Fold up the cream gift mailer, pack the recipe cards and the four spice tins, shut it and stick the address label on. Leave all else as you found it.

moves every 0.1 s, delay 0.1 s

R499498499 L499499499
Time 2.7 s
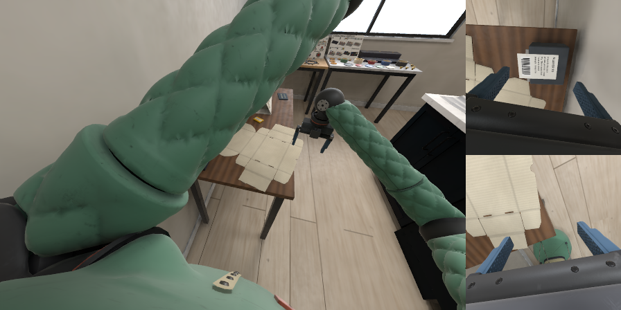C546 R578621379502600503591500458110e647617284 L455626400504600498410504544110e536498342 E526546

E490498
E465494
E435489
E413486
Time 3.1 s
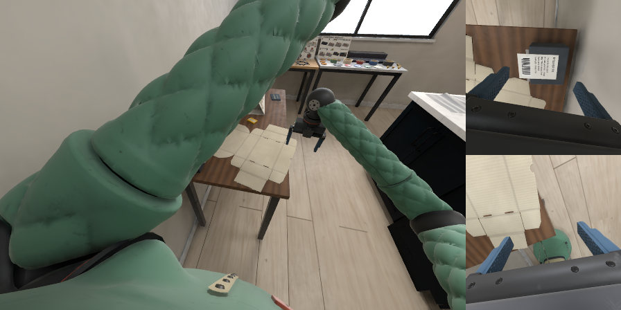C545 R561622387501600504595500469110e640617301 L436626394504600499406504533110e523498345 E519544

E412485
E434489
R499499499
hold
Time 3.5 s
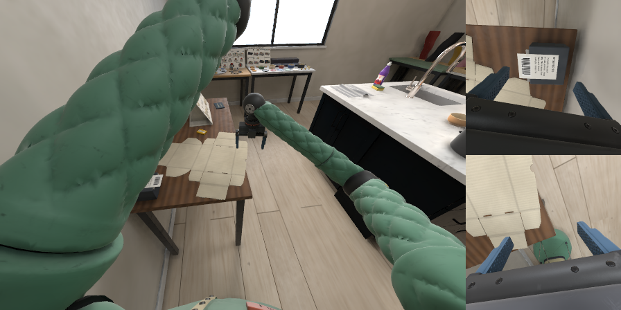C542 R510623398500600504600500500110e612618341 L390627367504600500400504503110e488499347 E501541

hold
hold
hold
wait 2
Le492498502
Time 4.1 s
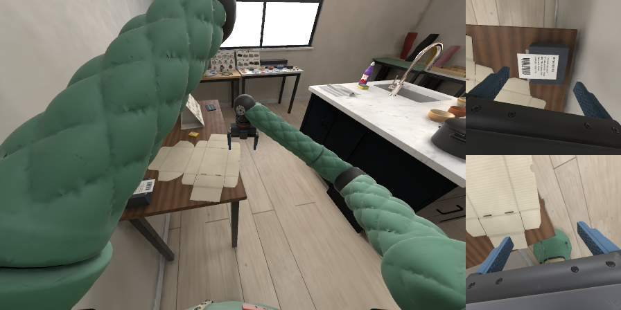C542 R507623398500600504600500501110e611618343 L387627365504600500400504501110e486499347 E500541

Le482485499
Le475477497
Le472477496
Le472478496
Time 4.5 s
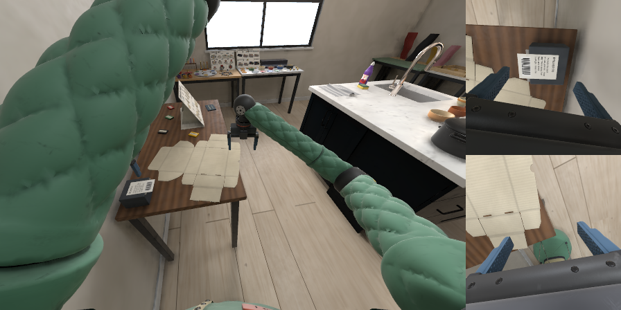C542 R507623398500600504600500501110e611618343 L387628364504600500400504501110e476488344 E500541

L499499499e473481496
Le484492500
hold
hold
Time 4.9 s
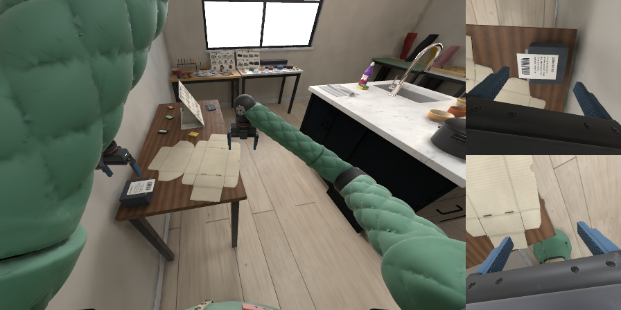C542 R507623398500600504600500501110e611618343 L387628365504600500400504501110e469481342 E500541

hold
hold
hold
B500498501
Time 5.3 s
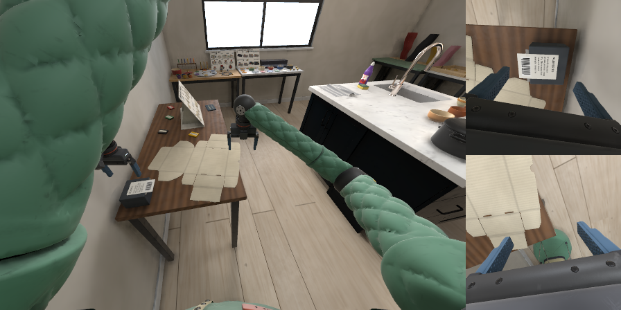C542 R507623398500600504600500501110e611618343 L387628365504600500400504501110e469481342 E500541

B501494505
B502488509
B503481513
B504475518
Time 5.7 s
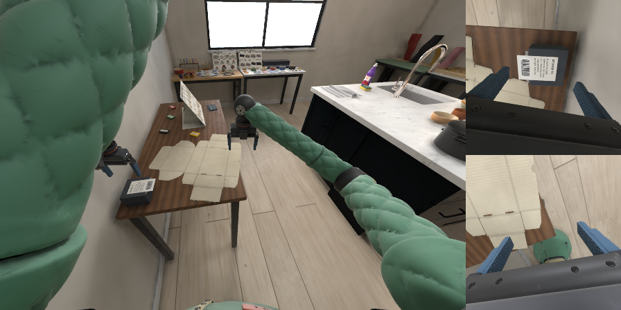C542 R508623398500600504600499501110e612618343 L388628365504600500400504501110e470481343 E500541

B505470522
B507465525
B508460529
B508456532
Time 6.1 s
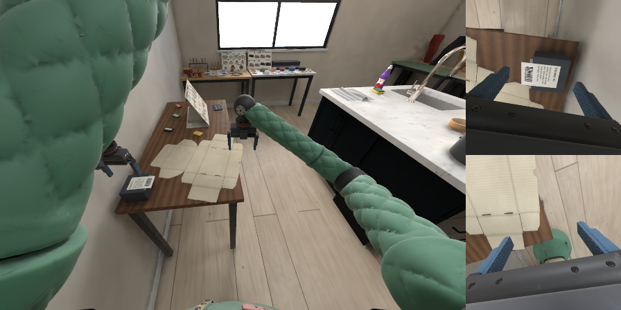C542 R507623398500600504600500501110e611618343 L387628365504600500400504501110e469481343 E500541

B509452535
B510447539
B511444541
B511442542
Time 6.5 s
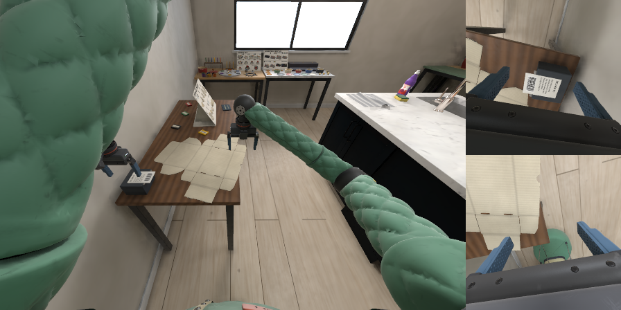C542 R507623398500600504600500501110e611618343 L387628365504600500400504501110e469481343 E500541

B512439544
B512438544
B512438545
B512438546
